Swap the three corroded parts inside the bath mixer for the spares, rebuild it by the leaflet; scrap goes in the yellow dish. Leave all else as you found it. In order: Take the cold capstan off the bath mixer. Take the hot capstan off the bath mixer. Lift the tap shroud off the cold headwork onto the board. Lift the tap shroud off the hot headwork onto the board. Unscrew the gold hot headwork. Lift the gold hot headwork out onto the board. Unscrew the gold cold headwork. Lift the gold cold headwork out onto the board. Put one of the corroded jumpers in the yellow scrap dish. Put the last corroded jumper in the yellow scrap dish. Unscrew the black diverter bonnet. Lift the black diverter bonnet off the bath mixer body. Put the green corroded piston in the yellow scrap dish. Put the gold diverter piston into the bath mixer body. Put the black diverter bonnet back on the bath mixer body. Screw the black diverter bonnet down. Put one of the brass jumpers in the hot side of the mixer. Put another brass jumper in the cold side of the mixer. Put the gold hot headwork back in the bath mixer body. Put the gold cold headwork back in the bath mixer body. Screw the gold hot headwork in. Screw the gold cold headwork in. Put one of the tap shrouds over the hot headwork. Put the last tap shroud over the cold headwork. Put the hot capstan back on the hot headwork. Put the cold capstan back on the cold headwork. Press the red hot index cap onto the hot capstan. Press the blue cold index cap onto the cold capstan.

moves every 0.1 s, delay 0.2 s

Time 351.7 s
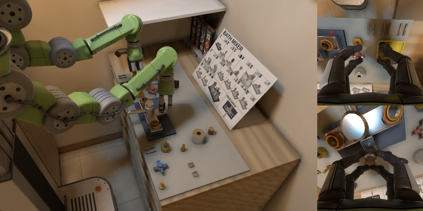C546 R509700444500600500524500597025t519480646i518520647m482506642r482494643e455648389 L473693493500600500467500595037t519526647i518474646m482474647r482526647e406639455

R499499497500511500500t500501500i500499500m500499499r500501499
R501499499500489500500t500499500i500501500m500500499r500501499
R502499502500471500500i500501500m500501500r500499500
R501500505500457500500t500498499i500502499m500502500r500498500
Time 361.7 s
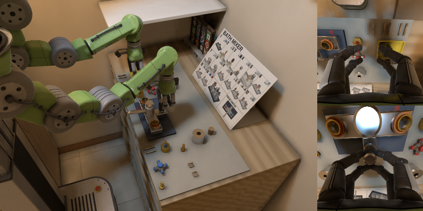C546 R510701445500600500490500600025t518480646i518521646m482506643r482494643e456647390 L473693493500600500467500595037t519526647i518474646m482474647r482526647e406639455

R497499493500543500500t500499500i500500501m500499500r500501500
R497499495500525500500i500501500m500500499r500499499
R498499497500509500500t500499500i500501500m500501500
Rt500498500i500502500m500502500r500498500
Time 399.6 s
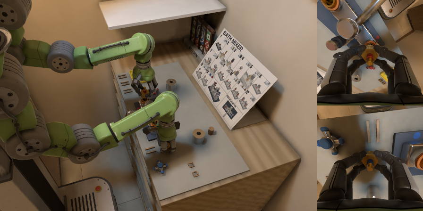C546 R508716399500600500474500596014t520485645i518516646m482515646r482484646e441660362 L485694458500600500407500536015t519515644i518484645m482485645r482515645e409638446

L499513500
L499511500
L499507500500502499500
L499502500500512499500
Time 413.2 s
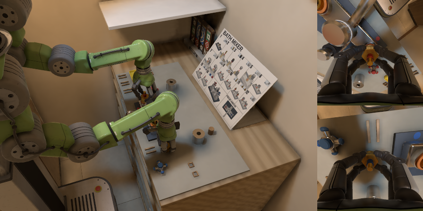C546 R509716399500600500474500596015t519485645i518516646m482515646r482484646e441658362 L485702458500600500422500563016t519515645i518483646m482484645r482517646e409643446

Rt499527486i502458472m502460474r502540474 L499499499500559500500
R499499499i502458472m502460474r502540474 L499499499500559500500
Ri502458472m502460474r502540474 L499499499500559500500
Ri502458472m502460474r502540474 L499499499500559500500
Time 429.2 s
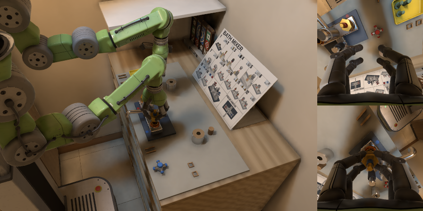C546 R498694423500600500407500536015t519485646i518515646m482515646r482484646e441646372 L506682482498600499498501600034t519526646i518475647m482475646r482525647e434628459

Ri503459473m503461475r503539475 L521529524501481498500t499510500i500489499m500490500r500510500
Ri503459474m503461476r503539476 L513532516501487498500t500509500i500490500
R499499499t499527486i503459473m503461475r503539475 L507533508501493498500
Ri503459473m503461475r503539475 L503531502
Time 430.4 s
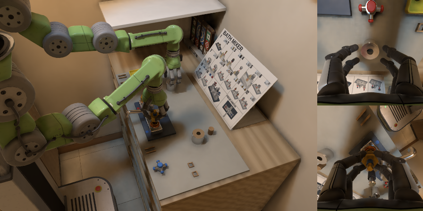C546 R497695423500600500407500536015t519485646i518515646m482515646r482484646e441646371 L518706495500600500467500594055t519536646i518465647m482465646r482535647e446630467

Ri503459474m503461476r503539476
Rt498527486i503459473m503461475r503539475
Ri503459474m503461476r503539476 L499499498
Ri503459474m503461476r503539476
Ri503459474m503461476r503539476
Ri503459474m503461476r503539476
Ri503460474m503461476r503539476
R499499499t499526486i503460474m503461476r503539476
R499501499i503460474m503461476r503539476
R499504498i503460474m503461476r503539476
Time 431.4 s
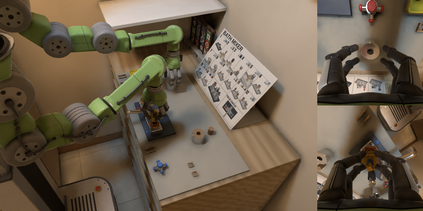C546 R497695423500600500407500536015t518485646i518515646m482515646r482484646e441646371 L518706494500600500467500594055t519536646i518465647m482465646r482535647e446630467

R498509498t498527486i503459474m503461476r503539476
R498513499i503459474m503461476r503539476
R499512499i503459474m503461476r503539476
R500507499500501500500i503459474m503461476r503539476
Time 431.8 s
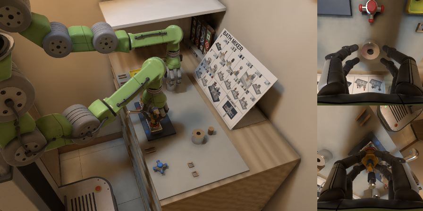C546 R497699422500600500407500536015t519485646i518515646m482515646r482484646e440648371 L518706494500600500467500594055t519536646i518465647m482465646r482535647e446630467

R499502499500511499500i503460474m503461476r503539476
R499500499500524499500t499526486i503460474m503461476r503538476
R499500499500538500500i503460474m503461476r503539476
R499500499500550500500i503460474m503461476r503539476
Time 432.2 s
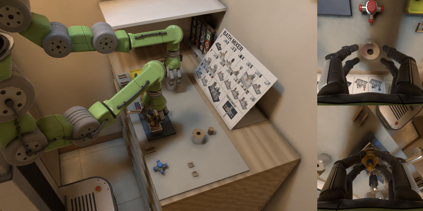C546 R497701423500600500414500551015t519485646i518515646m482515646r482484646e440650371 L518706494500600500467500594055t519536646i518465647m482465646r482535647e446630467

R499500498500555500500t498527486i503459474m503461476r503539476 L498499499
R499500498500556500500i503459473m503461475r503539475e502504501
R499500499500556500500i503459473m503461475r503539475
R499500499500556500500t499525488i503462477m503464479r503536479
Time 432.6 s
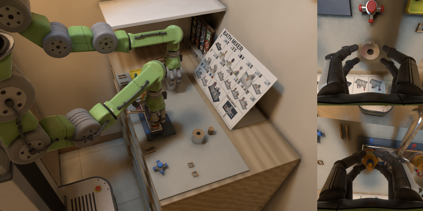C546 R497701423500600500474500597015t519485646i518515646m482515646r482484646e441653371 L517706495500600500467500594055t519536646i518465647m482465646r482535647e446630466

R499500498500556500500t499520491i503468483m503469484r503531484
R499500498500556500500t499517493i503472486m503474487r503526487
R499500498500556500500t498514494i503475488m503477489r503523489
R499500498500556499500t498513495i503478490m503479491r503521491
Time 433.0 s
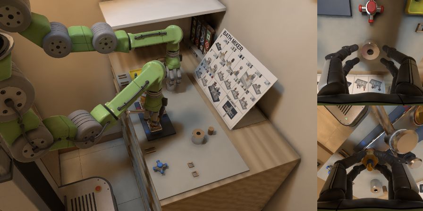C546 R497701423500600500562500578015t519484646i518516646m482516646r482484646e441655372 L517706495500600500467500594055t519536646i518465647m482465646r482535647e446630466

R499500498500556500500t499512496i503480491m503481492r503519492
R499501498500554500500t499509497i503485494m503486495r503514495
R499501499500544500500t500503499i501494498m501495498r501505498
R499501499500532500500t500500499i500501500m500501500r500500499
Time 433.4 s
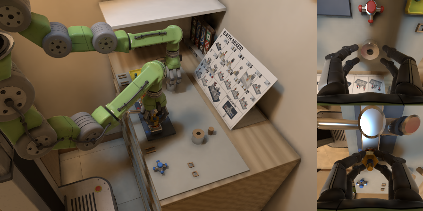C546 R497701423500600500598500518016t518484646i518516646m482516646r482483646e442658372 L517706495500600500467500594055t519536646i518465647m482465646r482535647e446630466

R499501498500518500500t500499500i500501500m500501500r500499500
R499500498t500498500i500501500m500501500r500499500
R499497499t500498500i500502500m500501500r500498500
R499494499500497500500t500495500i500506500m500505500r500494500
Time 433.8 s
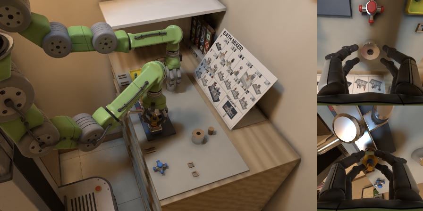C546 R497701422500600500599500488021t519481646i518518647m482519646r482482646e442659372 L517706494500600500467500594055t519536646i518465647m482465646r482535647e446630466

R499492498500487500500t500492500i500509500m500508500r500491501
R500492497500475500500t500494500i500507500r500494501
R500494497500460500500i500503500m500504500
R500497497500448500500
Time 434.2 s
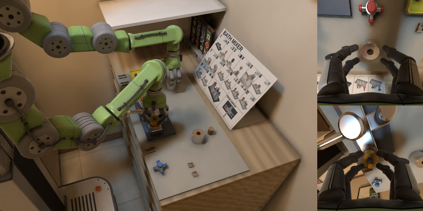C546 R497698422500600500599500514037t519474647i518526647m482526646r482474647e442658372 L517706494500600500467500594055t519536646i518465647m482465646r482535647e446630466

R500498498500442500500
R499499499500441500500
R499499499500440500500
R499500499500440500500
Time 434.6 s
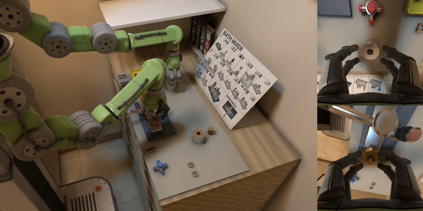C546 R498697421500600500564500577037t519473646i518526647m482527646r482474647e442655372 L517706494500600500467500594055t519536646i518465647m482465646r482535647e446630466

R500499499501441500500
R499499499501441500500
R499499499500441500500
R499500499500441500500
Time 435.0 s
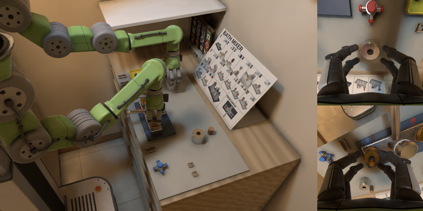C546 R498698421500600500471500596037t519473646i518526647m482527646r482474647e441652371 L517706494500600500467500594055t519536646i518465647m482465646r482535647e446630466

R499499499500441500500
R499499499500442500500
R499499499500441499500
R499499499501441500500
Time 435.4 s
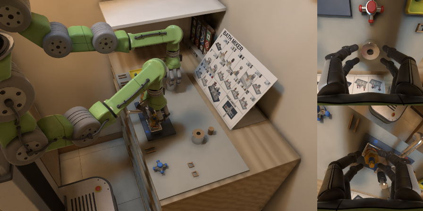C546 R498698421500600500413500550037t519473646i518526647m482527646r482474647e441649371 L517706494500600500467500594055t519536646i518465647m482465646r482535647e446630466

R499500499500441500500
R499500499500441500500
R499499499500441500500
R499499499500441500500
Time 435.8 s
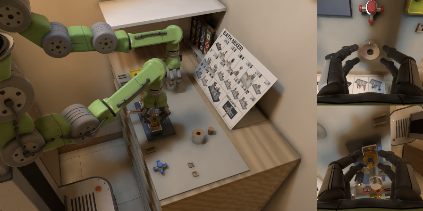C546 R498698421500600500406500465037t519473646i518526647m482527646r482474647e440646371 L517706494500600500467500594055t519536646i518465647m482465646r482535647e446630466

R499499499501441500500
R499499499501441500500
R499500499500442500500
R499500499500443499500
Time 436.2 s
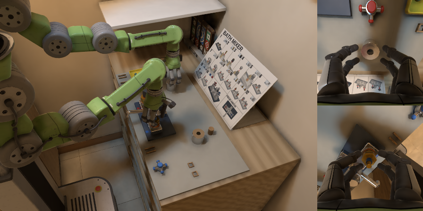C546 R498697422499600500467500406037t519473646i518526647m482527646r482474647e440642370 L517706494500600500467500594055t519536646i518465647m482465646r482535647e446630466

R498502501501453500500
R498505502501466500500t500502500i500497500m500497500r500503500
R499506501500482500500t500508500i500492500m500492500r500506500
R499506500t500510500i500495500m500490500
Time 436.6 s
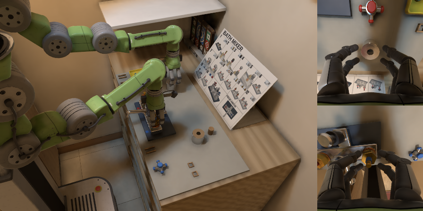C546 R497699422500600500538500407034t519475646i518525647m482525646r482475647e440640370 L517706494500600500467500594055t519536646i518465647m482465646r482535647e446630466

R499504500t500505500i500495500m500495500r500506500
Rt499500500r500503500
Rt500507497i500488496m500489496r500512496
Rt500515494i500479491m500479491r500521491
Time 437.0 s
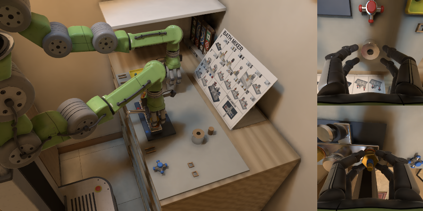C546 R497701423499600500539500408023t519481647i518519647m482519647r482481647e440640371 L517706494500600500467500594055t519536646i518465647m482465646r482535647e446630466

Rt500518492i500475488m500474488r500525488
Rt500518492i500476488m500474488r500526487e500486500
Rm500475488r500525488e500486500
R499498499i500477489
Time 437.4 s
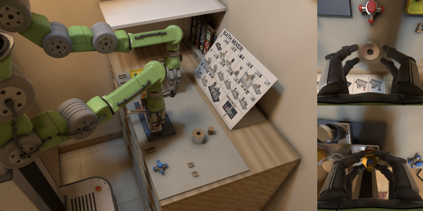C546 R497701422499600500539500408016t519483645i518515645m482516646r482484646e440640371 L517706494500600500467500594055t519536646i518465647m482465646r482535647e446630466

R499498499500506500500t499520491i500473487m500472486r500528486
R499498499500518500500
R499498499500533499500t499521490i500472485m500471484r500529484
R499498499500547499500i500473486m500471485r500529485e501504501
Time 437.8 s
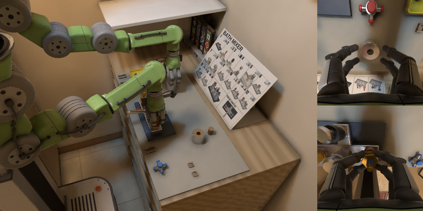C546 R497701422499600500528500404016t519483645i518515645m482516645r482484646e440639371 L517706494500600500467500594055t519536646i518465647m482465646r482535647e446630466

R499498499500556500500i500471485m500470484r500530484
R499498499500559500500t500524488i500468482m500467481r500533481
R499498499500559500500
R499498499500559500500
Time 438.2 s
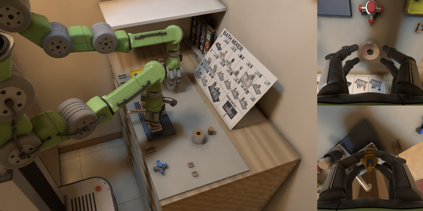C546 R497701422500600500453500411016t519483645i518515645m482516645r482484645e440641370 L517706494500600500467500594055t519536646i518465647m482465646r482535647e446630466

R500498499500559500500m500467482r500532482
R499498499500559500500
R499498499500559500500
R500498499500559500500e502504502
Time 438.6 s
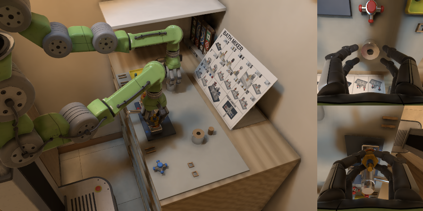C546 R497701423500600500402500478015t519484645i518515645m482516645r482484645e440646370 L517706495500600500467500594055t519536646i518465647m482465646r482535647e446630466

R500498499500559500500t499522489i500469483m500468482
R499498499500559500500
R499498498500559500500
R499498498500559500500
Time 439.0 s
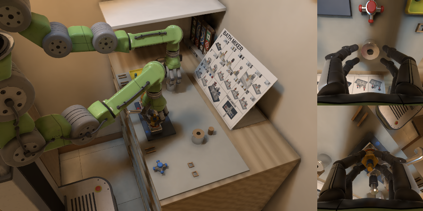C546 R497701423500600500428500569015t519484645i518515645m482516645r482484645e440649371 L517706495500600500467500594055t519536646i518465647m482465646r482535647e446630466

R499498499500559500500
R499498499500560500500
R499498498500559500500
R499498498500559500500
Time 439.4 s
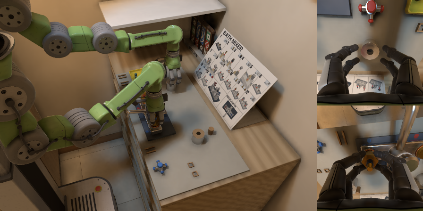C546 R497701423500600500496500600015t519484645i518515645m482516645r482484645e440652371 L517706495500600500467500594055t519536646i518465647m482465646r482535647e446630466

R499498499500559500500
R499498499500559500500
R499498498500560500500
R499498498500559500500e504503502
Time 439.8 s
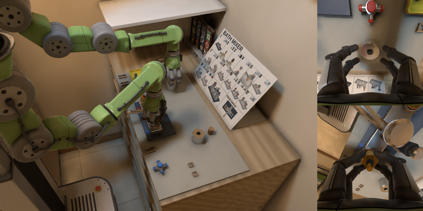C546 R497701423500600500574500567015t519484645i518515645m482516645r482484645e441656372 L517706495500600500467500594055t519536646i518465647m482465646r482535647e446630466

R499498499500552500500t500512495i500483493m500482493r500517493
R499498499500541500500t500501500i500499500m500499500r500501500
R499498499500526500500t500499500i500501500m500501500r500499500
R499499499500512500500t500499500i500501500m500501500r500499500
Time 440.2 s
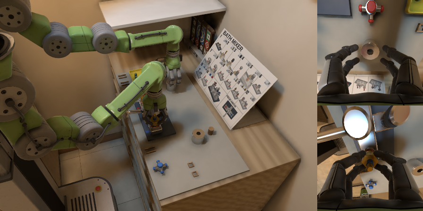C546 R497701422500600499600500499017t519483646i518516646m482517646r482483646e442657372 L517706494500600500467500594055t519536646i518465647m482465646r482535647e446630466

R499498499t500499499i500501499m500501499r500499499
R499495499t500498499i500502499m500502499r500498499
R499494498500493500500t499493500i500508500m500507500r500493500
R499493497500482500500t499493501i500508501m500507501r500491501
